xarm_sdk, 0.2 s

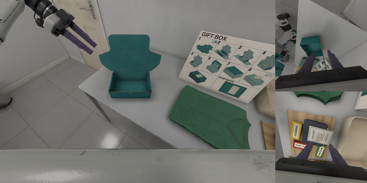R 179 -727 128, -8 -15 -99, 85 -53 1, 70. L 602 237 238, 0 -61 -79, 100 -1 0, 57. Base. Head 0 54. Camera 143 0 491, 58 0 -81, 0 -100 0
right.set_servo_cartesian([179.4, -727.4, 128.4, 179.3, 9.8, 58.2])
right.set_gripper_position(464)
left.set_servo_cartesian([602.1, 236.7, 238.2, -180.0, 37.6, 89.6])
left.set_gripper_position(375)
base.move(0.0, 0.0, 0.0)
head.move(0.1, 54.3)

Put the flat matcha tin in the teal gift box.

right.set_servo_cartesian([151.9, -784.2, 127.8, 180.1, 10.0, 49.5])
left.set_servo_cartesian([603.1, 236.7, 238.1, -180.0, 37.6, 89.6])
base.move(0.0, 0.1, 0.0)
head.move(-0.1, 54.3)
